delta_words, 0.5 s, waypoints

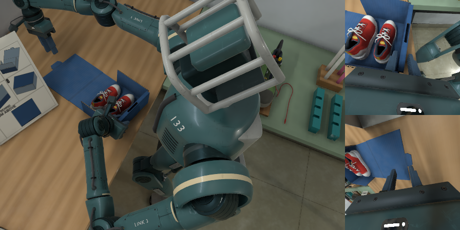R -344 954 889, 31 92 -22, -75 38 53, 34. L -48 984 607, 38 71 60, 81 5 -58, 28. Base. Camera 1838, 11 83 55, 99 -13 0

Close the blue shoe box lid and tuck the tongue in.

R away 1 tipaway 0 L right 0 close 28 B500500500
